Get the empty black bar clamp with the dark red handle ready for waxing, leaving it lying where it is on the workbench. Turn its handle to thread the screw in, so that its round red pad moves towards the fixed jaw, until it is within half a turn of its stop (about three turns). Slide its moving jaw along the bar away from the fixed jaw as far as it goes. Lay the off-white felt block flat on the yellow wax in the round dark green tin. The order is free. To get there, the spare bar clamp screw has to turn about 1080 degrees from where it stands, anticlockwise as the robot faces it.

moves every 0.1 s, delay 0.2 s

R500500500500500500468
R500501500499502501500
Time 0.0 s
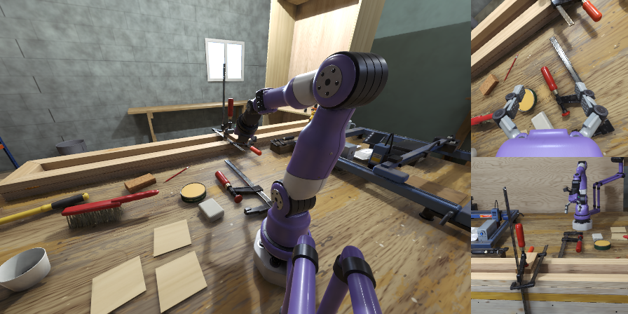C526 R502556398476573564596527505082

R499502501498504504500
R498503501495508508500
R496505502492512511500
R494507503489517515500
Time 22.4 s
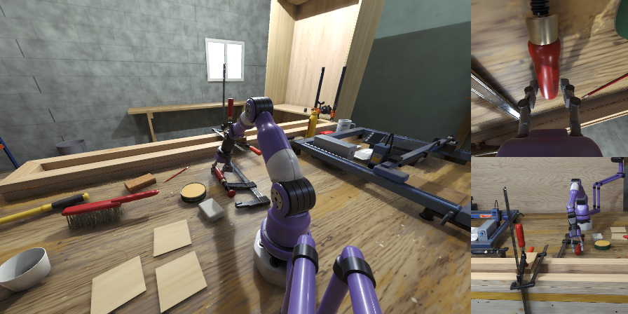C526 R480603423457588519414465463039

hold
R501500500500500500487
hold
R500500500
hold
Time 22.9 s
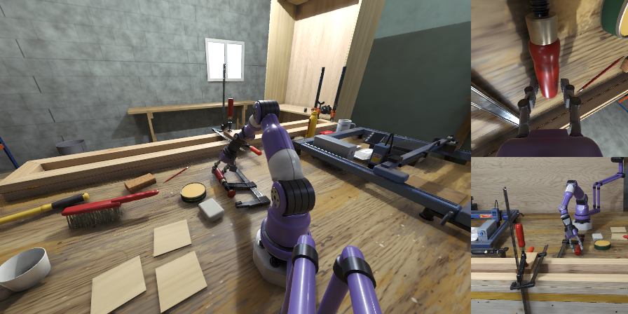C526 R480602423452586517416460464039

hold
hold
R499500500501500499500
R499499500504500491491
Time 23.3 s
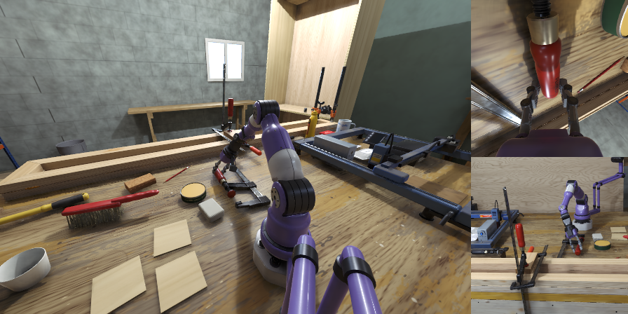C526 R480603423452586517416460464033

R498499500508500482500
R497500499513500470500
R496500498517500461500
R496501498519499456500
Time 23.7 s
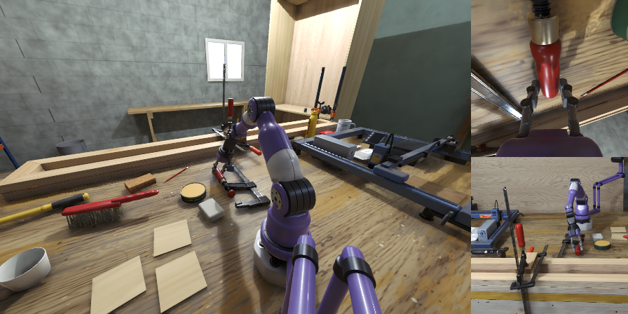C526 R479602423477593527409489461033

R496502498519500456500
R496502497516500464500
R497502497512500474500
R499502498507500485500
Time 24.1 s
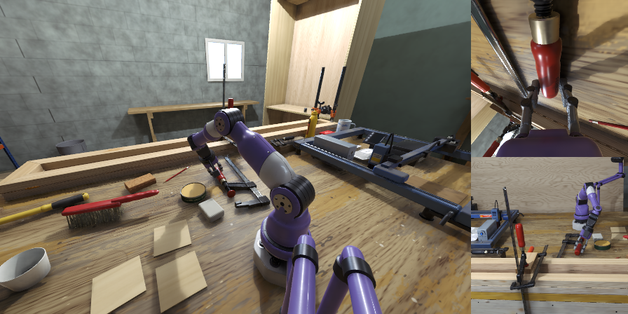C526 R478603422533579551423554467033

hold
hold
R501503500500500500515
R501503500500500500507
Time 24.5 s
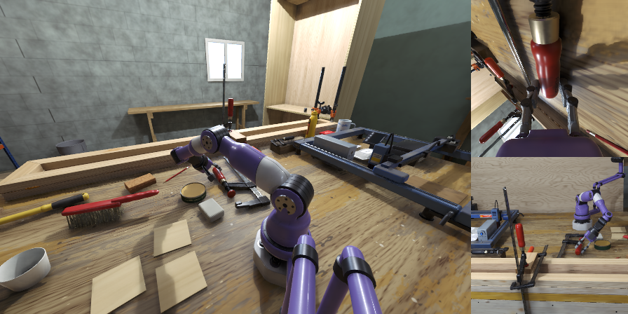C526 R477602422543571556431566470033

hold
hold
hold
hold
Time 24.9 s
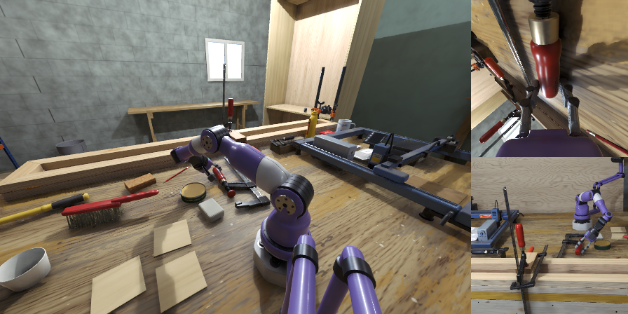C526 R477603422543571556431566470040

R501501500499500502500
R502501502493500515500
R503500503486500531500
R504499502481500541500
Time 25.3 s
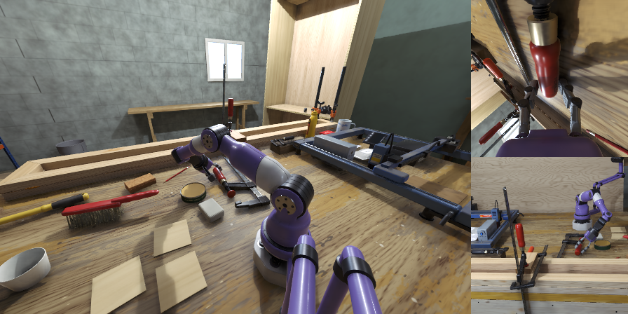C526 R478603422536577553425558468039

R504499501480500545500
R504499501480500546500
R504499501480500546500
R504498501486500533500
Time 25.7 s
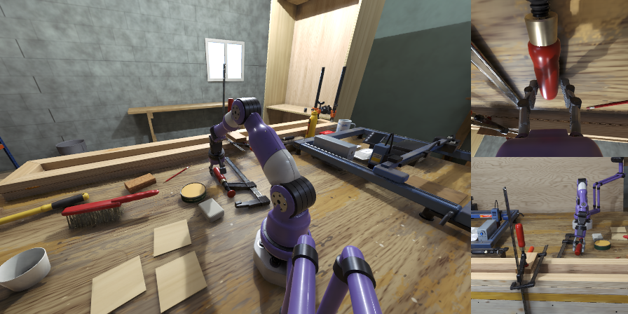C526 R479603423479594528408491461040

R503498501494500514500
hold
R500500500
R500500500500500500486
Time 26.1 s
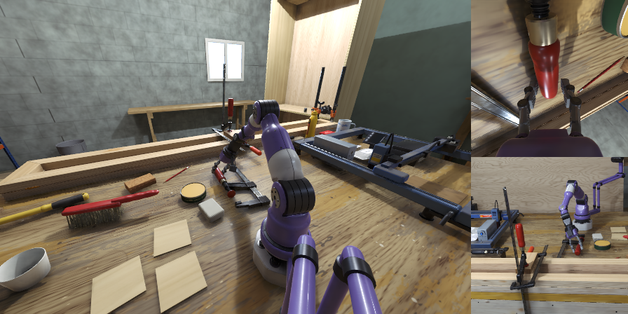C526 R480603423452586517416460464040

hold
hold
hold
hold
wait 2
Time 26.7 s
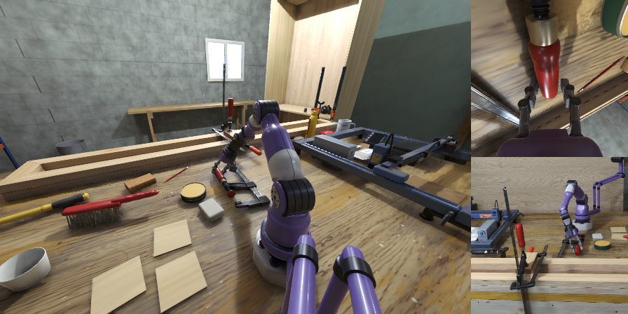C526 R480603423452586517415460464033

R499499500503500493500
R498498499507500483490
R496499499512500472500
R496500498516500462500
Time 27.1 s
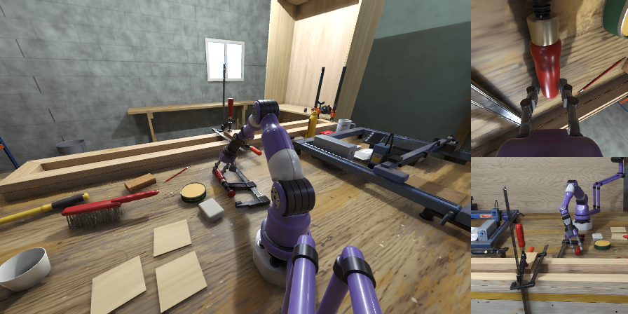C526 R480603423460589520413469463033

R496501498519500457500
R496501498520500456500
R496502497517500462500
R496503497513500472500
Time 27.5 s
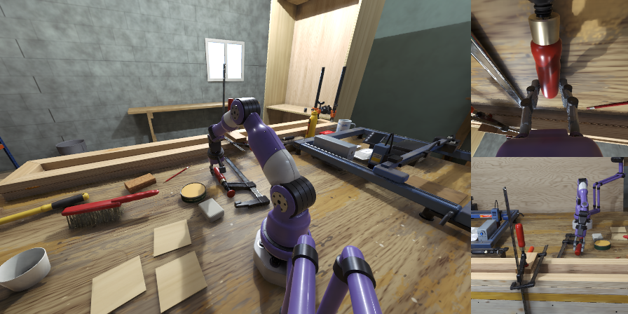C526 R478602423513589543413531462033

R498502498508501484500
R499502499503501494500
R500503499
hold
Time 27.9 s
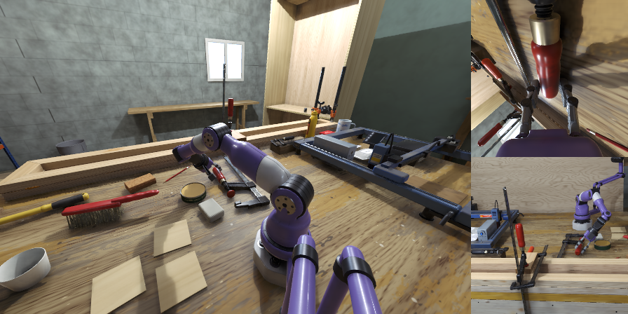C526 R477602422542571556430565470033

R500503499500500500515
R500503499500500500507
hold
hold
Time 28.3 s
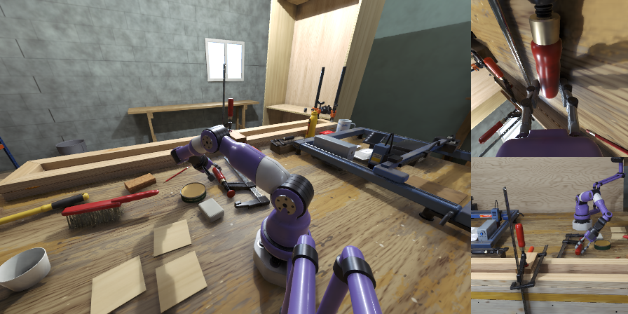C526 R477602422543571556431565470033

hold
hold
hold
hold
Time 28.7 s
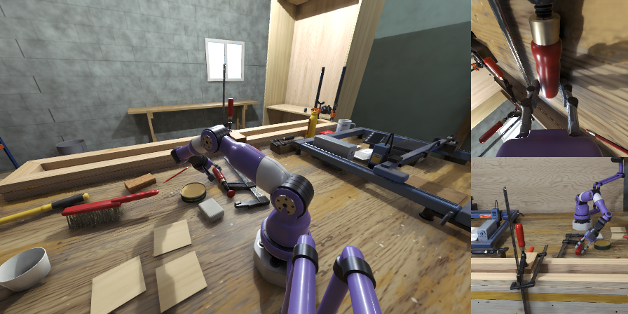C526 R477602422543571556431565470033

hold
R502501502494500512500
R503500503487500529500
R504499503482500539500
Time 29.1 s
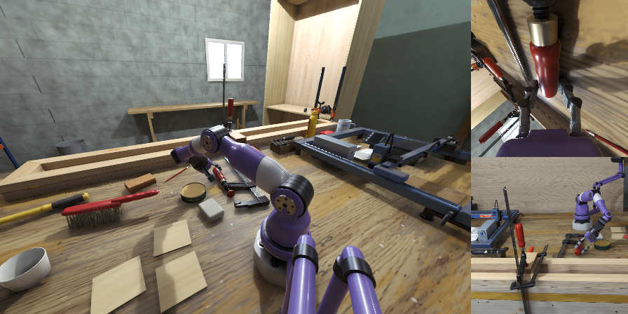C526 R477603422541572556429563469039

R505499501480500544500
R505499500480500546500
R504499501480500546500
R504499501484500536500
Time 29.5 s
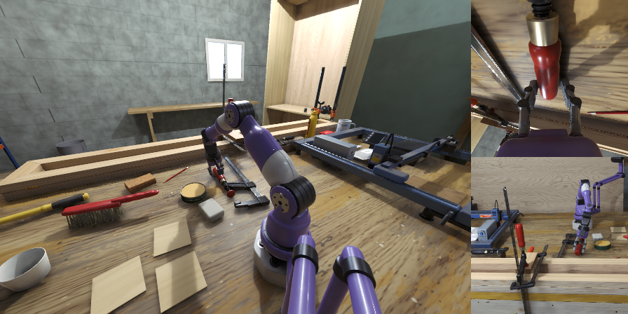C526 R479603423490594533408505460040

R503498500492500518500
hold
R500500501500500501500
hold
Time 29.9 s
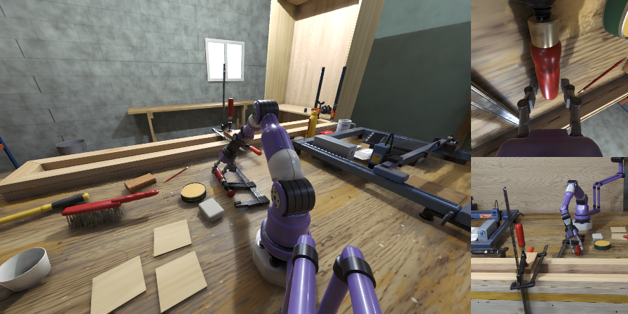C526 R480603423453586517416461464040

R501500500
hold
R500500500
R500500500500500500486
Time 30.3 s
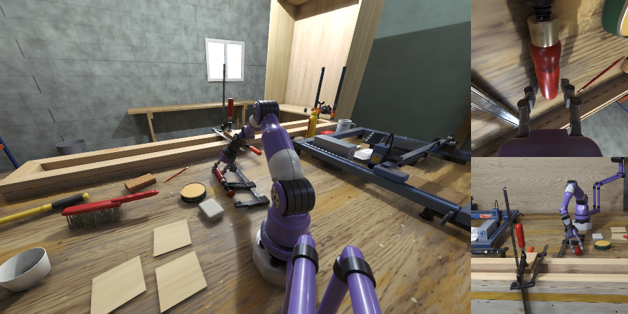C526 R480603423452586517416460464040

hold
hold
hold
hold
hold
